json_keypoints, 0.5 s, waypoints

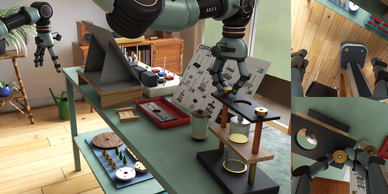R 473 -555 244, 0 0 -100, 14 99 0, 20, tips 0 -20 145, 12 19 146, -12 16 145. L 390 238 193, 0 0 -100, 0 -100 0, 126, tips 0 75 145, 12 -74 147, -12 -74 147. Base. Camera -304 -888 525, 72 60 -36, 64 -77 0
{"right": {"points": [472.8, -554.5, 364.5, 470.5, -574.7, 244.5, 476.2, -534.9, 244.4], "thumb": [0.0, -20.0, 145.1], "index": [11.5, 18.7, 146.1], "middle": [-11.5, 15.8, 145.3]}, "left": {"points": [390.1, 237.3, 313.4, 389.8, 164.6, 193.2, 389.9, 310.7, 193.6], "thumb": [0.0, 75.1, 145.4], "index": [11.5, -74.1, 146.5], "middle": [-11.5, -74.1, 146.5]}, "base": [0.0, 0.0, 0.000]}

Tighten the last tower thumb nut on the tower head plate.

{"right": {"points": [472.7, -553.1, 364.7, 460.3, -557.3, 244.8, 484.5, -549.1, 244.7], "thumb": [0.0, 0.6, 136.5], "index": [11.5, 3.3, 140.6], "middle": [-11.5, 5.4, 141.4]}, "left": {"points": [389.8, 237.8, 313.3, 389.5, 165.1, 193.2, 389.6, 311.2, 193.5]}}
